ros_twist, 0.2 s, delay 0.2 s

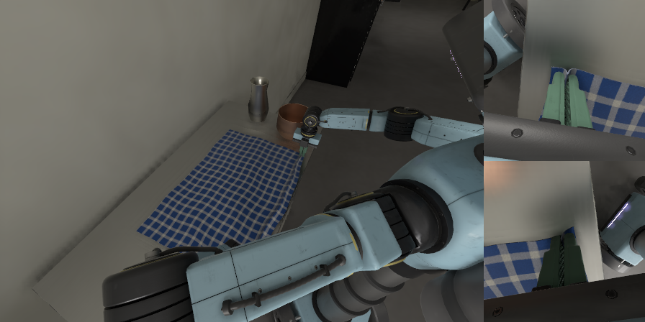R 539 -3 14, 0 0 -100, -71 -70 0, 3. L 99 451 14, 0 1 -100, 71 71 0, 3. Camera -74 482 743, 65 -20 -73, -30 -96 -1

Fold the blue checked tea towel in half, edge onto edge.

right_twist: {linear: {x: 0.006, y: 0.018, z: 0.051}, angular: {x: -0.02, y: 0.01, z: 0.02}}
right_gripper: {position: 0.000}
left_twist: {linear: {x: 0.003, y: 0.018, z: 0.049}, angular: {x: 0.00, y: 0.00, z: 0.00}}
left_gripper: {position: 0.004}
